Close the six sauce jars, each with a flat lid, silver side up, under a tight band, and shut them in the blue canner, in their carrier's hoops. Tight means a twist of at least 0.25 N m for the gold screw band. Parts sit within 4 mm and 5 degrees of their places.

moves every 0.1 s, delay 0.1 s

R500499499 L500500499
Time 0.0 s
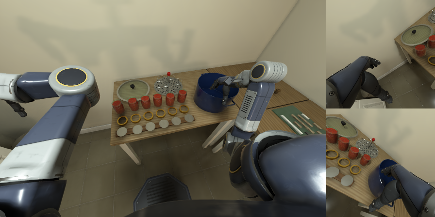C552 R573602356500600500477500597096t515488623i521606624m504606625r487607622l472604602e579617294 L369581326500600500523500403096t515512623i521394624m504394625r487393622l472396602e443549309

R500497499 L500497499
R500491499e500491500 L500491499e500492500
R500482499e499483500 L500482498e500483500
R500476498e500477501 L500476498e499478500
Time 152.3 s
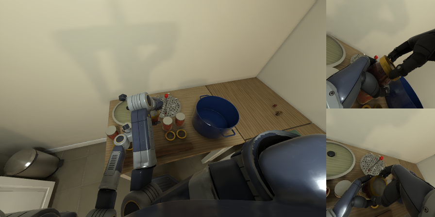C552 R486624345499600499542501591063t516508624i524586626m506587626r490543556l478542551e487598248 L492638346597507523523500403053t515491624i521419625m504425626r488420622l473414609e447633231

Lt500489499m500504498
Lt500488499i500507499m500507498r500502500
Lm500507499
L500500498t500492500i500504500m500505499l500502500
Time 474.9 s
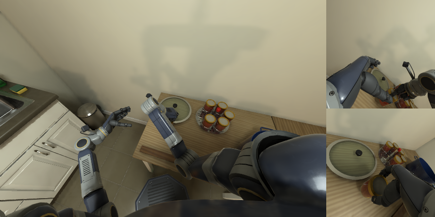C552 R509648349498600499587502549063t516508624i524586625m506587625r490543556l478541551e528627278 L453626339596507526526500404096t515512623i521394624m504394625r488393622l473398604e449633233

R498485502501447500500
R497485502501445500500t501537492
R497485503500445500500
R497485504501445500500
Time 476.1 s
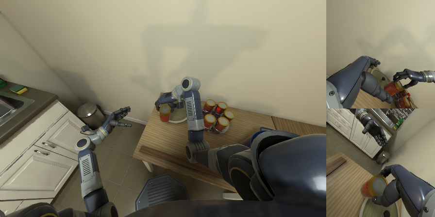C552 R504632355501600501401501516063t514508624i524586625m506587625r490543556l478541551e539625291 L453626339596507526526500404096t515512623i521394624m504394625r488393622l473398604e448633233

R496489503499462501500e506476537 L508502503500501500500
R496489504500464501500e523474537 L512504506
R497490504500465500500e531470537 L516505509
R498492503500466500500e528465536 L520506511500501500500
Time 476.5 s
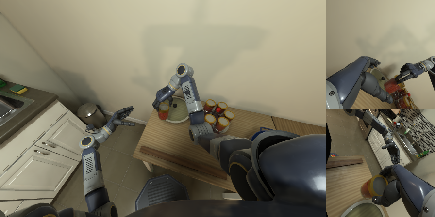C552 R502628357500600501409501459063t514508624i524586625m506587625r490543556l478541551e544615307 L457628342596507525525500403096t515512623i521394624m504394625r488393622l473398604e448633233

R497492503500464500500e522457536 L529509516
R496491503499463500500e515449535 L540511521501501500500
R497491503499467500500e506450529 L545513522501501500500
R498492502500474501500e500457522 L546512520500501500500
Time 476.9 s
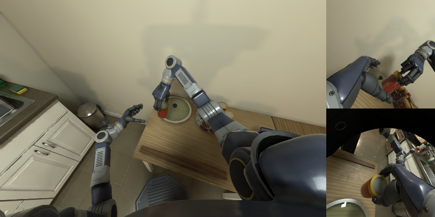C552 R500625359501600500444501417063t514508624i524586625m506587625r490543556l478541551e553597323 L472633350597507523523500403096t515512623i521394624m504394625r488393622l473398604e446633236

R498493501500482501500e495469514 L545509515
R499495500500489501500e496479508 L543505511
R499497498500494500500e496488504 L538503509
R500497498500498500500 L533501508
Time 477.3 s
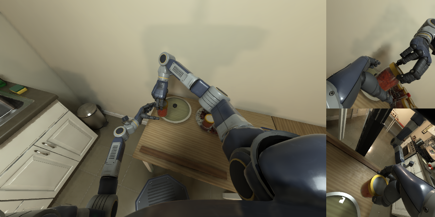C553 R500623360500600500466500406063t514509624i524586625m506587625r490543556l478541551e553583329 L491636356597507522522500403096t515512623i521394624m504394625r488393622l473398604e446633241

L526501506500500500500
L520501504
L514500502
L508499501
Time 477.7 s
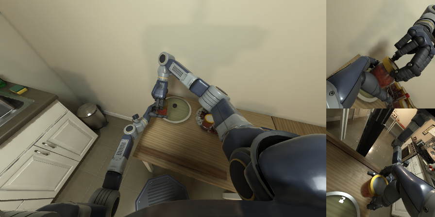C553 R500623360500600500467500405063t514509624i524586625m506587625r490543556l478541551e553582329 L502638359597507522522500403096t515512623i521394624m504394625r488393622l473398604e446632245

R499498498t504537493 L503499500
L501500499
hold
hold
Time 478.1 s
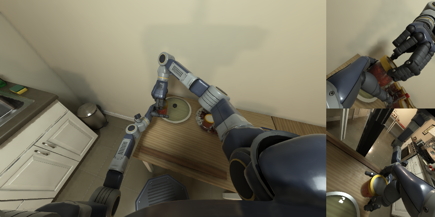C552 R500623360500600500467500406063t515508624i524586625m506587625r490543556l478541551e553582329 L504638360597507522523500403096t515512623i521394624m504394625r488393622l473398604e446632246

hold
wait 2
R500498497
hold
hold
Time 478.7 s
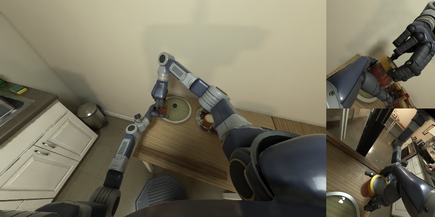C552 R500623359500600500467500406063t515508624i524586625m506587625r490543556l478541551e553582329 L504638360597507523523500403096t515512623i521394624m504394625r488393622l473398604e446632246

hold
Lt500490501i500505501m500506500r500505500l500505503
hold
Lt500492501i500506501m500506500r500504500l500505503
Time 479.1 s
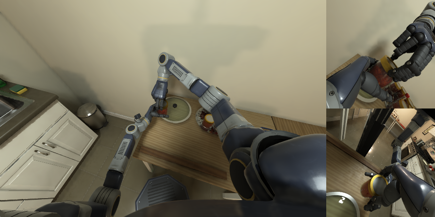C552 R500623359500600500467500406063t515508624i524586625m506587625r490543556l478541551e553582329 L504638360597507522523500403095t515507624i521398625m504397625r488396622l473402605e446632246

Lt500494500i500506500m500506500r500504500l499505502
Lt500494500i500505500m500506500r500504500
Lt500494500i500504500m500506500r500504500l500503501
Lt500494500i500505500m500506500r500504500l500509501
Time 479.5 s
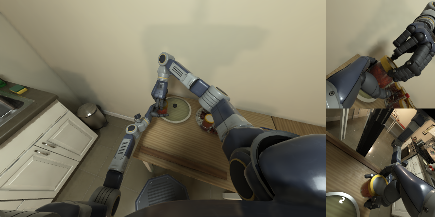C552 R500623359500600500467500406063t515508624i524586625m506587625r490543556l478541551e553582329 L504638360597507522523500403078t515498624i521405625m504404625r488401622l472408608e446632246

Lt500494500i500505500m500505500r500504500
Lt500494500i500505500m500505500r500504500l500507501
Lt500495500i500505500m500505500r500505500l500500501
Lt500495500i500505500m500505500r500505500l500499500
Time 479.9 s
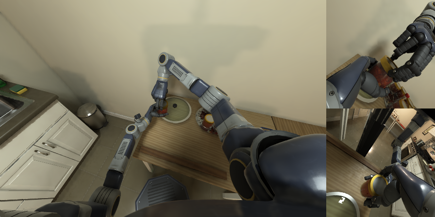C552 R500623359500600500467500406063t515509624i524586625m506587625r490543556l478541551e553582329 L504638360597507522523500403066t515491624i521411625m504411625r488406622l472416609e446632246

Lt500501500i500505500m500505500r500505500
Li500505500m500505500r500505500l500499500
Rt502537493 Li500505500m500505500r500505500
Li500505500m500505500r500505500
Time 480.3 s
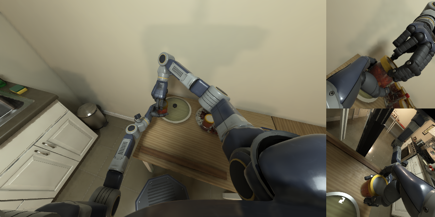C552 R500623359500600500467500406063t515508624i524586625m506587625r490543556l478541551e553582329 L503638360597507523523500403059t515492624i521418625m504418625r488414622l472413609e446632246

Li500505500m500505500r500505500
Lt500498500i500501500m499500500r500507500
Lt500492500i500502500m499500500r500507500
Lt500486500i500505500m500501500
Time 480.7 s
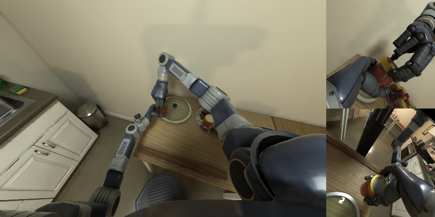C552 R500623359500600500467500406063t515509624i524586625m506587625r490543556l478541551e553582329 L503638360597507523523500403057t515492624i521420625m504420625r488419622l472413609e446632246

Lt500484499i500507499m500503499r500502500
hold
Lt500485499i500509499m500505499r500503499
hold
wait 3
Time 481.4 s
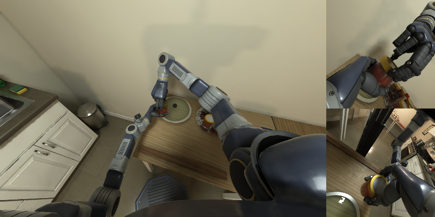C552 R500623359500600500467500406063t515508624i524586625m506587625r490543556l478541551e553582329 L504638360597507523523500403053t515488624i521420625m504421625r488419621l472413609e446632246

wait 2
R500498498501507500500e508499500
R500498498501519500500t501537492e519503498
R501498498500533500500
R501499498500544500500e536522484
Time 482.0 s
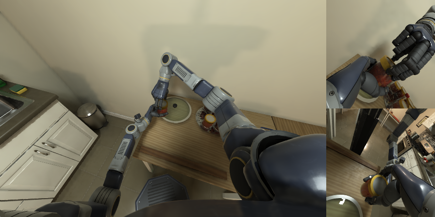C553 R500623359500600500449501414063t514509624i524586625m506587625r490543556l478541551e557583329 L504637360597507522522500403053t515488624i521420625m504420625r488418621l472413609e446632246

R501499498500549500500
R500499498500551500500
R500498498501552501500e530526473
R499498498501552501500t504536493
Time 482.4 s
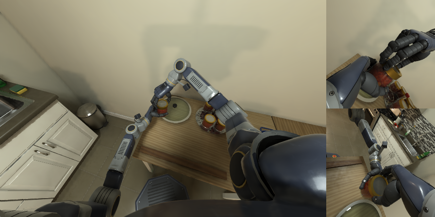C552 R500623359501600500404501472063t513509624i524586625m506587625r490543556l478541551e572594320 L503638360597507522522500403053t515488624i521420625m504421625r488419621l472413609e446632246

R499499497500551500500
R499498498500551500500
R498498498500552500500
R498499498500552500500t505537492i497480498
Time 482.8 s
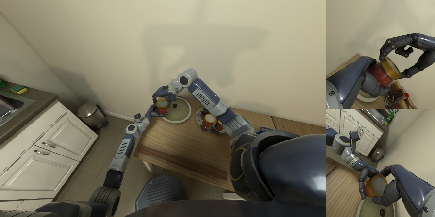C552 R500623359501600500412501548063t514509624i524586625m506587625r490543556l478541551e580604309 L503637360597507522522500403053t515488624i521420625m504421625r488419621l472413609e446632246

R498499498501551500500e485509500 Lt502486499
R498499499501551500500
R499499499500552500500
R499499500500552500500e462498517
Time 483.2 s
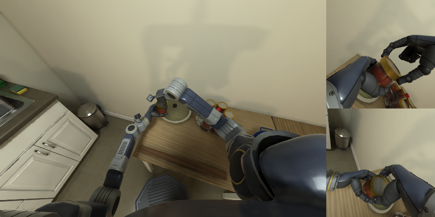C552 R499623359500600499471500596063t514509624i524586625m506587625r490543556l478541551e573609308 L503638360597507522522500403053t514488624i521421625m504421625r488418621l472413609e446632247

R499499500501544499500
R499498499501531499500
R500498499501522499500 Lt504486499r500503500
R500498499501518499500e484494508
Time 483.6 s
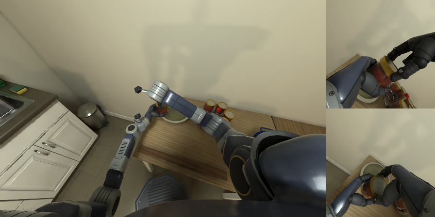C552 R499623359499600500532500595063t515508624i524586625m506587625r490543556l478541551e558608314 L504637360597506522522500403053t514488624i521420625m504421625r488418621l472413609e446632246

R498498499500517499500e498471524
R499499499500518499500e508447536
R501499499500525499500e504431538
R502499499500533500500e490428532
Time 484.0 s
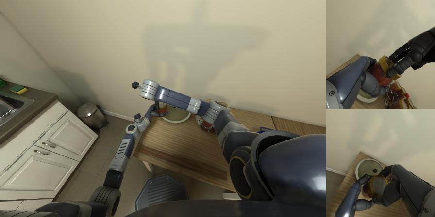C552 R498624359500600500554500584063t515509624i524586625m506587625r490543556l478541551e558596323 L503638360597507522522500403052t516488624i521421625m504421625r488418622l472413609e446632246

R502498499500537500500e479436522
R501498499500543500500e472447513
R501498499500548500500e467455507
R501498499500545500500e469467503
